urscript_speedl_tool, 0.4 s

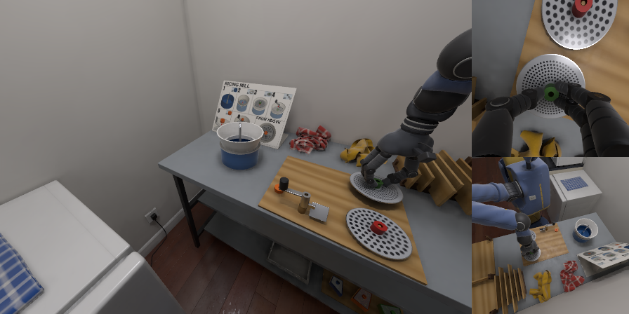R 464 358 375, 0 100 0, -97 0 26, 16, tips 0 -22 176, 15 18 178, -15 17 178. Base. Head 15 35. Camera 429, 0 58 82, 100 1 0

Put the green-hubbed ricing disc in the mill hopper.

speedl(in_tool([0.000, 0.001, -0.008, 0.00, 0.00, 0.00]), a=5)
rq_move(254)
set_thumb([0.000, 0.011, -0.005])
set_index([0.000, -0.010, -0.005])
set_middle([0.000, -0.011, -0.005])
set_base([0.000, 0.000, 0.000])
set_head([0.00, 0.00])
